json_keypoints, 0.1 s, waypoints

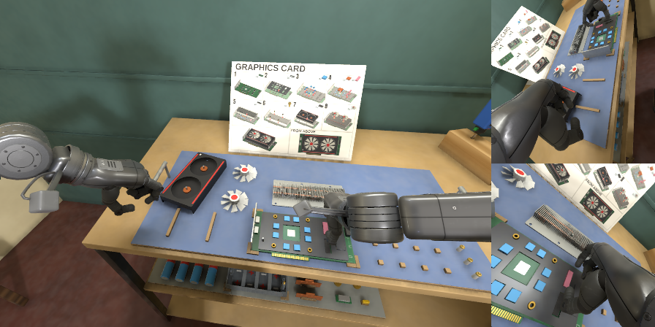R 472 -131 29, 0 0 -100, 100 -2 0, 25, tips 17 19 107, 17 75 108, 6 44 67, -9 41 60, -21 40 54. L 406 288 122, 0 0 -100, -64 77 0, 10, tips 17 -29 107, 18 -65 108, 7 -43 74, -10 -40 66, -22 -39 60. Base. Camera 145 14 517, 73 12 -68, 14 -99 -2
{"right": {"points": [471.8, -130.6, 149.4, 449.1, -130.2, 29.4, 494.4, -131.1, 29.3], "thumb": [16.8, 19.0, 107.0], "index": [16.6, 74.8, 107.7], "middle": [6.4, 43.8, 67.4], "ring": [-9.5, 40.5, 60.1], "little": [-21.5, 40.3, 53.5]}, "left": {"points": [405.8, 288.2, 241.9, 396.4, 299.0, 121.8, 415.5, 276.4, 122.0], "thumb": [17.4, -29.2, 106.6], "index": [17.5, -64.6, 107.7], "middle": [6.6, -43.0, 73.9], "ring": [-10.2, -40.4, 65.9], "little": [-21.6, -38.8, 59.8]}, "base": [0.0, 0.0, 0.000]}

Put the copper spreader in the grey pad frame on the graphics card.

{"right": {"points": [471.4, -129.8, 156.8, 448.4, -129.5, 36.9, 494.0, -130.3, 36.8], "thumb": [16.3, 19.4, 107.0], "index": [16.1, 74.9, 107.7], "middle": [6.4, 43.8, 74.0], "ring": [-9.5, 40.6, 63.3], "little": [-21.5, 39.1, 59.2]}, "left": {"points": [405.3, 287.8, 242.3, 396.3, 298.6, 122.2, 415.0, 276.2, 122.3], "thumb": [17.4, -28.9, 106.7], "index": [17.3, -64.5, 107.6], "middle": [6.6, -43.1, 74.0], "ring": [-10.2, -40.4, 65.1], "little": [-20.5, -38.7, 59.2]}, "base": [-0.3, 0.0, 0.000]}
